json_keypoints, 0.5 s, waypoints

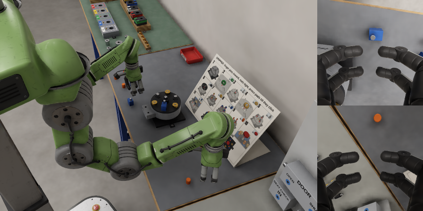R 423 -400 124, 0 0 -100, 76 65 0, 29, tips 18 -23 130, 18 23 131, -18 23 131, -18 -22 130. L 508 159 90, 0 0 -100, 24 97 0, 20, tips 18 18 130, 18 -18 131, -18 -18 130, -18 17 130. Base. Camera -74 -721 1012, 46 55 -70, 76 -65 -1
{"right": {"points": [423.6, -399.7, 243.6, 404.8, -415.5, 123.6, 442.1, -383.5, 123.6], "thumb": [18.5, -22.6, 130.4], "index": [18.4, 22.6, 130.9], "middle": [-18.4, 22.6, 130.8], "ring": [-18.4, -22.5, 130.4]}, "left": {"points": [508.0, 158.5, 209.8, 513.3, 178.2, 89.8, 503.4, 139.0, 89.8], "thumb": [18.4, 18.2, 130.5], "index": [18.4, -18.2, 130.7], "middle": [-18.4, -17.7, 130.5], "ring": [-18.4, 17.4, 130.3]}, "base": [0.0, 0.0, 0.000]}

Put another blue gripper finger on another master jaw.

{"right": {"points": [424.8, -398.9, 219.1, 405.9, -414.8, 99.1, 443.2, -382.9, 99.1], "thumb": [18.5, -23.0, 130.7], "index": [18.4, 23.0, 131.3], "middle": [-18.4, 22.9, 130.0], "ring": [-18.4, -22.2, 130.7]}, "left": {"points": [508.7, 160.3, 183.2, 513.9, 180.2, 63.2, 503.7, 140.5, 63.2], "thumb": [18.4, 18.6, 130.3], "index": [18.4, -18.3, 130.7], "middle": [-18.4, -18.3, 130.5], "ring": [-18.4, 17.8, 129.9]}, "base": [-0.1, -0.1, 0.000]}
